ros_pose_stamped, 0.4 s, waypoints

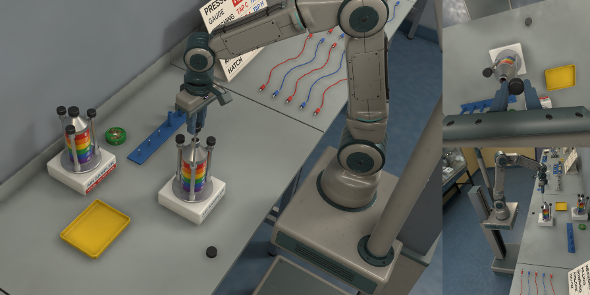R 442 179 357, 0 0 -100, 13 99 0, 25. Base. Camera -51 996 1249, 32 -63 -71, -85 -52 8
pose: {position: {x: 0.4416, y: 0.1786, z: 0.3568}, orientation: {x: -0.066, y: -0.998, z: -0.001, w: 0.001}}
gripper: {position: 0.0246}
base: {forward: 0.0000, left: 0.0000, turn_left: 0.000}

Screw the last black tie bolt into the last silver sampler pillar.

pose: {position: {x: 0.4421, y: 0.1792, z: 0.2936}, orientation: {x: -0.066, y: -0.998, z: -0.001, w: 0.001}}
gripper: {position: 0.0000}
